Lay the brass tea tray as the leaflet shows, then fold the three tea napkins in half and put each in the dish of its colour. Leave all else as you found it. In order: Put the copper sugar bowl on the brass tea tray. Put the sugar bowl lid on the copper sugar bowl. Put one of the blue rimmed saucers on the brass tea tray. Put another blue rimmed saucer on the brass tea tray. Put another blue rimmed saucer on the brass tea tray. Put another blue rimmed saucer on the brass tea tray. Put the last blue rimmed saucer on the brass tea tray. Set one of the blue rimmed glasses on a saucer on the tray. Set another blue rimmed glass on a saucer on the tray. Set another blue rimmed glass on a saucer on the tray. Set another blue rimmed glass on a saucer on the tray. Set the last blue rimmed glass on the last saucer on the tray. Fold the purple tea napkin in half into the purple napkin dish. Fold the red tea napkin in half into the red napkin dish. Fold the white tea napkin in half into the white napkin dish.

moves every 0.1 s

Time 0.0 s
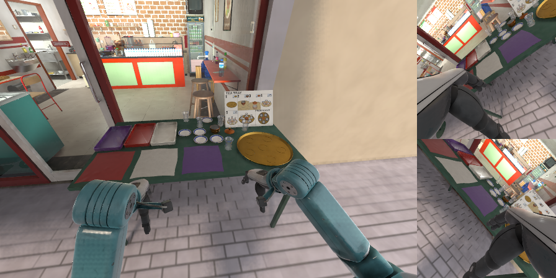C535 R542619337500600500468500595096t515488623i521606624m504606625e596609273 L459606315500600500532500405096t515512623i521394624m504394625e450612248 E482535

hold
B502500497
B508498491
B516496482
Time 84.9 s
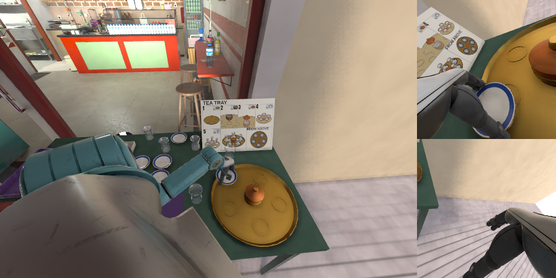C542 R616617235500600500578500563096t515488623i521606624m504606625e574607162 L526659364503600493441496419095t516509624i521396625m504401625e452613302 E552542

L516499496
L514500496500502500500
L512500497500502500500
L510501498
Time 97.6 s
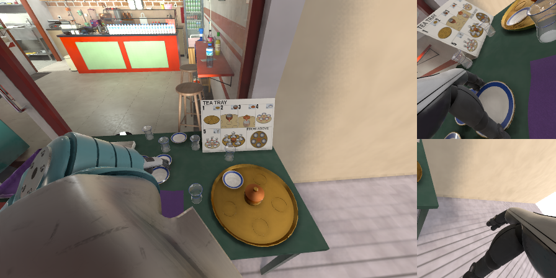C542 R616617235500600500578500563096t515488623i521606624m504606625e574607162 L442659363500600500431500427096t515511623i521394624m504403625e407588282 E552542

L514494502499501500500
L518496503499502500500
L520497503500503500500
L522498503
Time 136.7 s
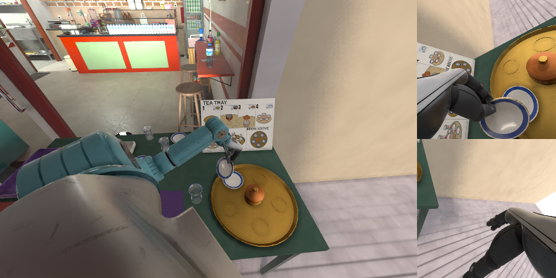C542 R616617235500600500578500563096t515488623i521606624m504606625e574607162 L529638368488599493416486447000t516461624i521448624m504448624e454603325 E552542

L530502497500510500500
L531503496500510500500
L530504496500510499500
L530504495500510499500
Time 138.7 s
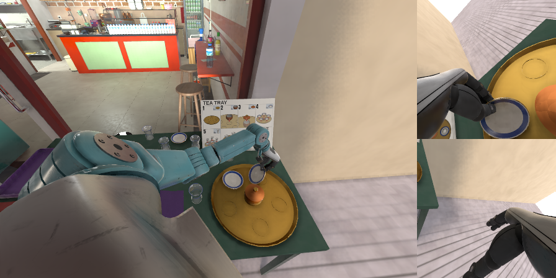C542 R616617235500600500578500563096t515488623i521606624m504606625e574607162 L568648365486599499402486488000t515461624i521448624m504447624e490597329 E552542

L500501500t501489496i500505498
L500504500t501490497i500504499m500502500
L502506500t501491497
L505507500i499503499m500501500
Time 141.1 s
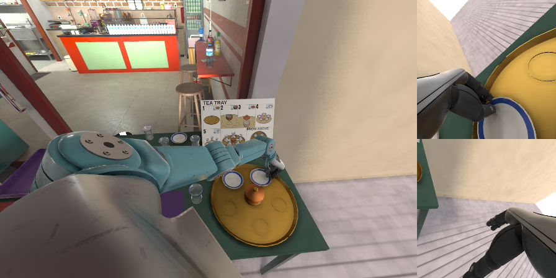C542 R616617235500600500578500563096t515488623i521606624m504606625e574607162 L578663366485599498402485488002t514461624i522443627m504445626e508588327 E552542

L500503501t500498499i500503499m500501499
Lt500501500i500499500m500499500
Li500499500m500499500
Lt500502500i500499499m500498499
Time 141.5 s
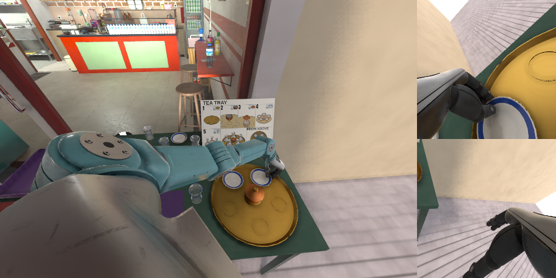C542 R616617235500600500578500563096t515488623i521606624m504606625e574607162 L579663366486599498402486488005t515462623i522440627m504443627e508588326 E552542

Lt500503500i500499499m500498499
Lt500507500i499495499m500494499
Lt500509501i499494499m500494500
Lt500509501i499497499m500496500
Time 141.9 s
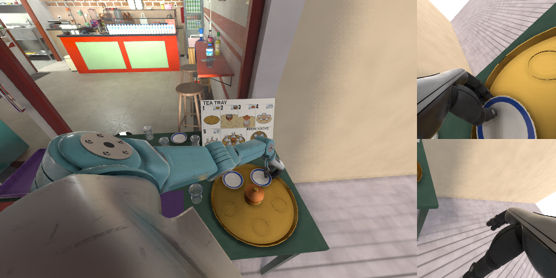C542 R616617235500600500578500563096t515488623i521606624m504606625e574607162 L578664367486599498402486488016t515469624i521436626m504440625e508588326 E552542

Lt500505501i500499500m500494501
Lt500505500i500497499m500490500
Lt500502500i500497500m501489500
Lm501489501
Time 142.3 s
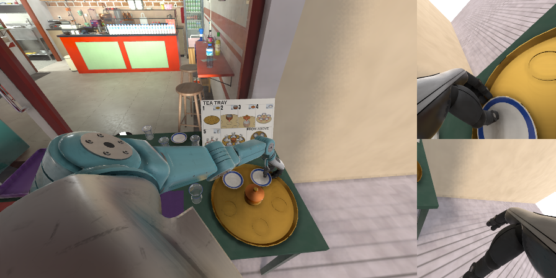C542 R616617235500600500578500563096t515488623i521606624m504606625e574607162 L579663367486599499402486488025t514474624i521433625m504434624e508588327 E552542

L500501500t501501500i500497500m500490501
Lm500491502
Lm500491502
Lt500501500m500491503
L501501500m499491503
hold
L501501500m499491503
Lm499491503
L500501500
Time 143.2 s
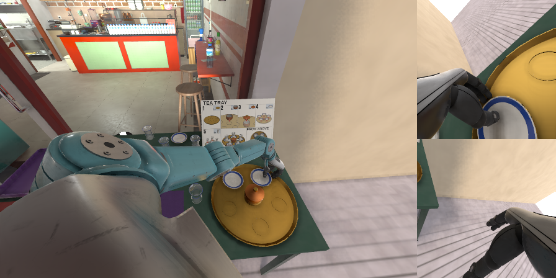C542 R616617235500600500578500563096t515488623i521606624m504606625e574607162 L579663367486599499402486488029t515475624i521431625m504432624e508588327 E552542

L499501499m499491503
L498501498m499491503
L498502497
L499502497
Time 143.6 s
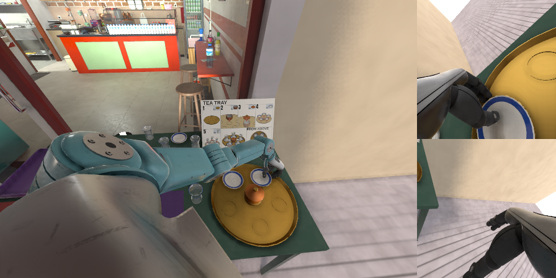C542 R616617235500600500578500563096t515488623i521606624m504606625e574607162 L578663366487599499402487488030t515475624i521431625m504428626e505590326 E552542

Lm500495501
Lm500496501
L500502499m500497501
hold
Lm501498500
L499503498m501499500
Lm501500500
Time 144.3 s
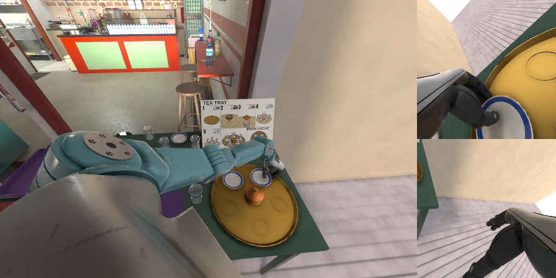C542 R616617235500600500578500563096t515488623i521606624m504606625e574607162 L577663366487599499402487488031t515475624i521431625m504428626e505591326 E552542

L498503498
L498503497m500501500
L497504497
Lm500501499
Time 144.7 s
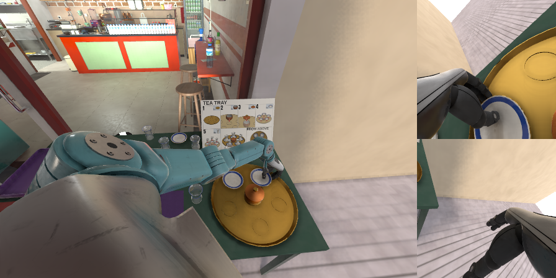C542 R616617235500600500578500563096t515488623i521606624m504606625e574607162 L577664365486599499402486488030t515475624i521431625m504430626e504592326 E552542

L499502499m500501499
hold
hold
Lm500501500
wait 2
L499500500
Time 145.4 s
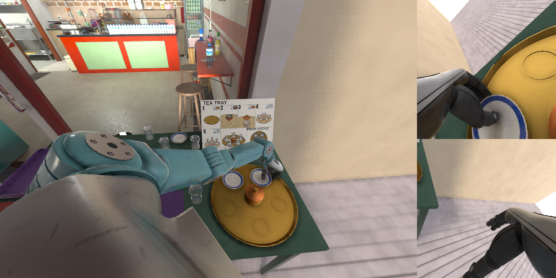C542 R616617235500600500578500563096t515488623i521606624m504606625e574607162 L577664365486599498402486488029t515475624i521431625m504431625e504592326 E552542

L498500499
hold
L499500499
L499500499
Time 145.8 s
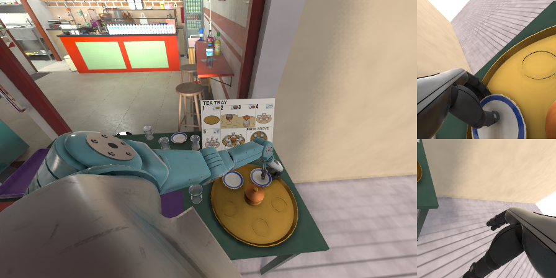C542 R616617235500600500578500563096t515488623i521606624m504606625e574607162 L576664364486599498402486488029t515475624i521431625m504431625e503593326 E552542

hold
hold
hold
hold
L499500499
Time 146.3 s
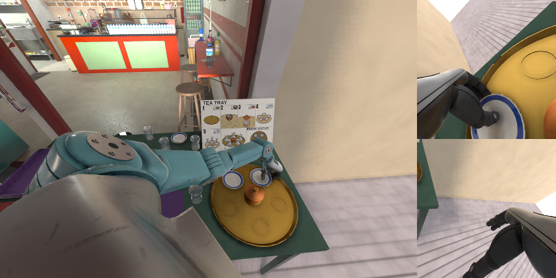C542 R616617235500600500578500563096t515488623i521606624m504606625e574607162 L576664364486599498402486488029t515475624i521431625m504431625e502593325 E552542

L499500498
L498500498
hold
hold
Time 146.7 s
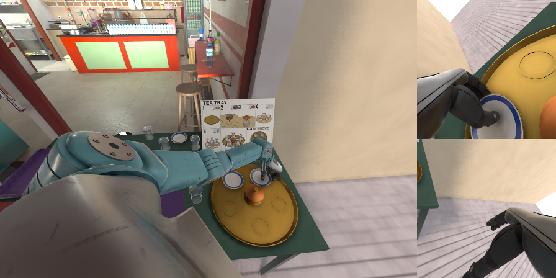C542 R616617235500600500578500563096t515488623i521606624m504606625e574607162 L575664363486599499402486488029t515475624i521431625m504431625e501594325 E552542

hold
L503500500
L506500501t500501500m500499500
L508498501
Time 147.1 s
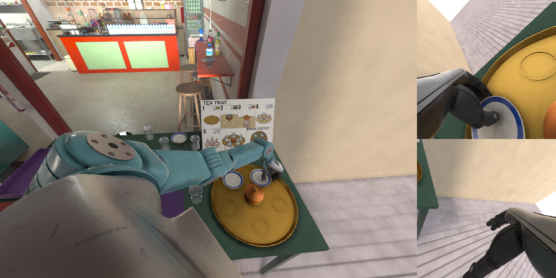C542 R616617235500600500578500563096t515488623i521606624m504606625e574607162 L577664364486599498402486488030t515475624i521431625m504431625e503593325 E552542

L508496501
L505493500
L503490500
L500489500
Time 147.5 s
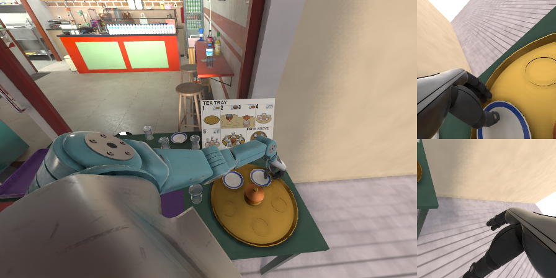C542 R616617235500600500578500563096t515488623i521606624m504606625e574607162 L579661364486599499402486488030t515476624i521431625m504430625e504592326 E552542

L499489500
L499490500
L499491500
L499495500
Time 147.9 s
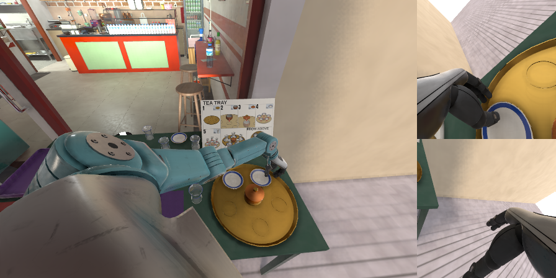C542 R616617235500600500578500563096t515488623i521606624m504606625e574607162 L578657364486599499402486488030t515476624i521431625m504430625e502593326 E552542

hold
hold
L497494501
L494487501500499500500
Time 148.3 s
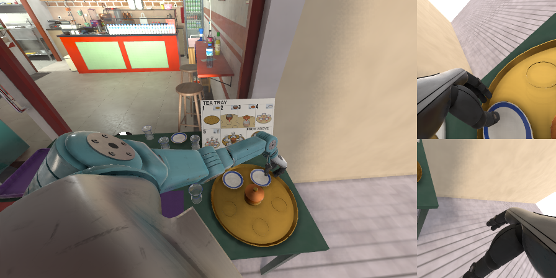C542 R616617235500600500578500563096t515488623i521606624m504606625e574607162 L577655364486599499402486488030t515476624i521431625m504430625e501593327 E552542

L489482502500497500500
L486478503500497500500
L482474503500496500500t500496500i500502500m500502500
L478472504499496500500t500500501i500499500m499500500
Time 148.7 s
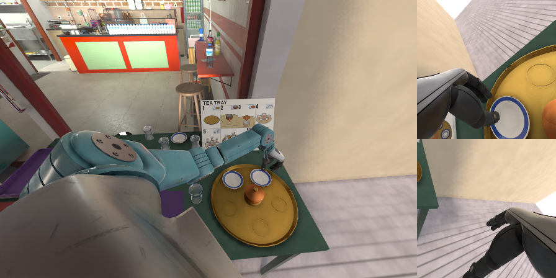C542 R616617235500600500578500563096t515488623i521606624m504606625e574607162 L571645365486599498402486483028t515475624i521432625m504431625e493596328 E552542

L470474506499495500500t500499500i500500501
L462479508500494500500t500501500i500499500
L457486509500494501500
L455492510499494501500m501501500
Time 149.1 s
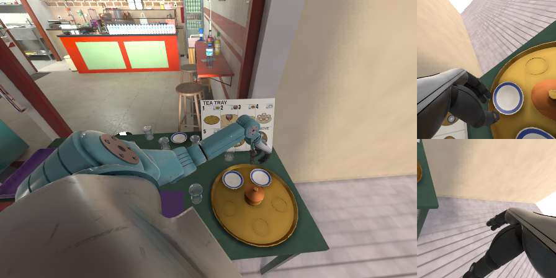C542 R616617235500600500578500563096t515488623i521606624m504606625e574607162 L555637368487599497404486475029t515475624i521431625m503430625e479598331 E552542

L454496510499494501500
L453497511500494500500
L453498511500495500500
L453498511499495500500
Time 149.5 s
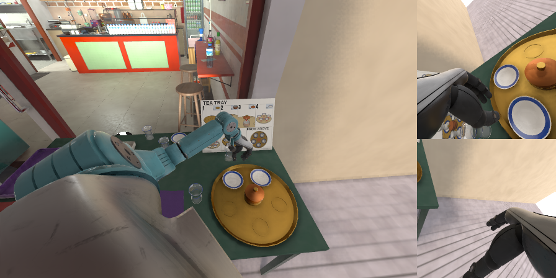C542 R616617235500600500578500563096t515488623i521606624m504606625e574607162 L536636372487599496406487467029t515475624i521431625m504431625e462599331 E552542

L454498511499494501500
L454498511500494501500
L454499511500494501500
L454499511500494500500e467495491
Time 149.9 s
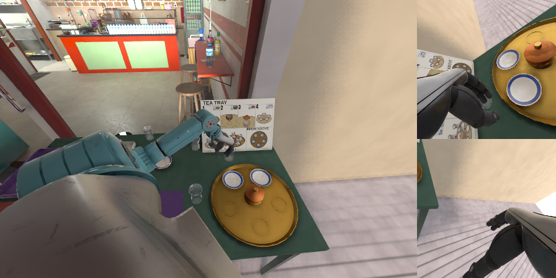C542 R616617235500600500578500563096t515488623i521606624m504606625e574607162 L516635376487599494410486459029t515475624i521431625m504431625e446597329 E552542

L454499511500495500500e470495490
L454501511500495500500
L454502512500495501500
L453504513500495501500
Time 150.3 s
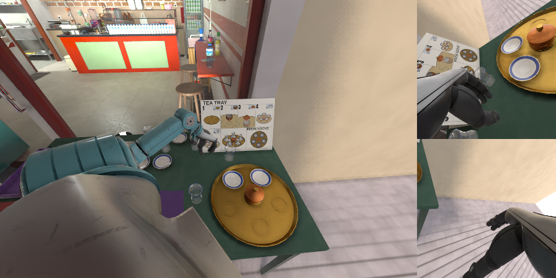C542 R616617235500600500578500563096t515488623i521606624m504606625e574607162 L497636381488599494413486453029t515475624i521431625m504431625e434595324 E552542

L453505513499495501500
L454505513500495500500
L455505513500495500500
L455506513500495501500
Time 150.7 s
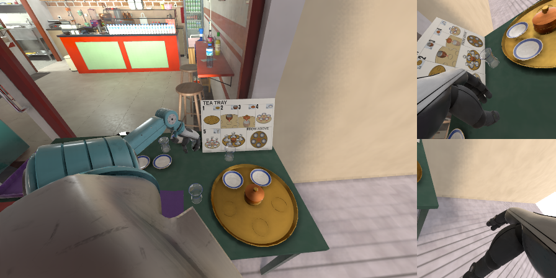C542 R616617235500600500578500563096t515488623i521606624m504606625e574607162 L478638386489599492417486447029t515475624i521431625m504431625e425592319 E552542

L455507514500495501500
L455508514500496501500
L457513513500496500500
L461518513500497500500
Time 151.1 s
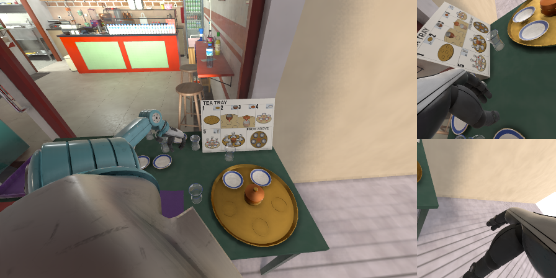C542 R616617235500600500578500563096t515488623i521606624m504606625e574607162 L460642391489599492420486442029t515475624i521431625m504431625e421590316 E552542

L468523512
L475524511500499501500
L482523508
L486521506
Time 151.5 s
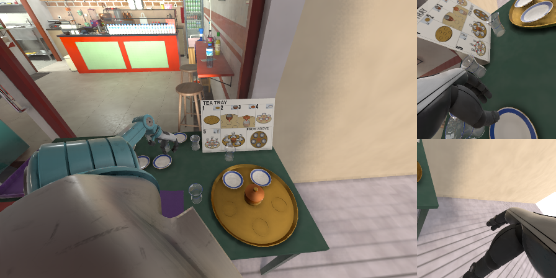C542 R616617235500600500578500563096t515488623i521606624m504606625e574607162 L450652395489599491421486441029t515475624i521431625m504431625e423591318 E552542

L490517505
L492514503
L496508502
hold
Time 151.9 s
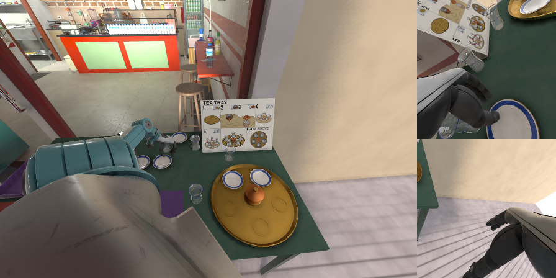C542 R616617235500600500578500563096t515488623i521606624m504606625e574607162 L447657396489599491421486441029t515475624i521431625m504431625e425591319 E552542

hold
hold
L499504500
L499509500
L500512500
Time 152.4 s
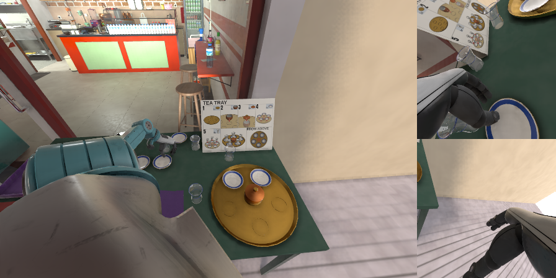C542 R616617235500600500578500563096t515488623i521606624m504606625e574607162 L447658396489599491421486441029t515475624i521431625m504431625e425592320 E552542

L501513500
L501513500
L500511501
L500509501
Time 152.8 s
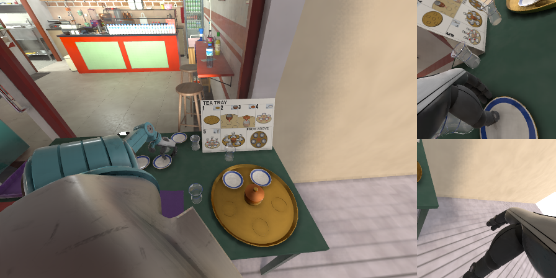C542 R616617235500600500578500563096t515488623i521606624m504606625e574607162 L447663396489599491421486441029t515475624i521431625m504431625e428593321 E552542

L500507500
hold
L500501500
hold
hold
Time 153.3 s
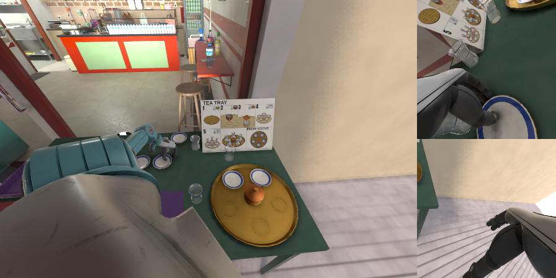C542 R616617235500600500578500563096t515488623i521606624m504606625e574607162 L447665396489599491421486441029t515475624i521431625m504431625e429594321 E552542

L500501500t500495500i500504500m500505500
hold
Lt500495500i500504500m500505500
Lt500495500i500504500m500505500
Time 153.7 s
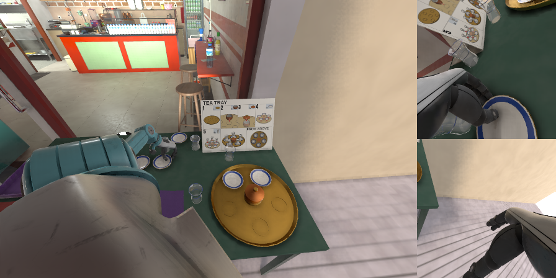C542 R616617235500600500578500563096t515488623i521606624m504606625e574607162 L447665396489599491421486441020t515471624i521435625m505437625e429594321 E552542

Li500504500m500505500
Lt500495500i500504500m500505500
Lt500495500i500504500m500505500
Lt500494500i500504500m500505500
